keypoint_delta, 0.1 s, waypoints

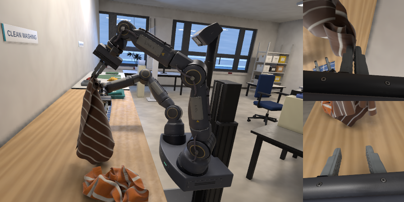R -279 363 965, 18 42 -89, -98 0 -20, 44. L -233 107 727, -59 81 5, -80 -57 -16, 3. Base. Camera 1318, 2 28 96, 100 -7 0

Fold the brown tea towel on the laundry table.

R500499500500502500500502500 L499500500505503502498498500 B500501500
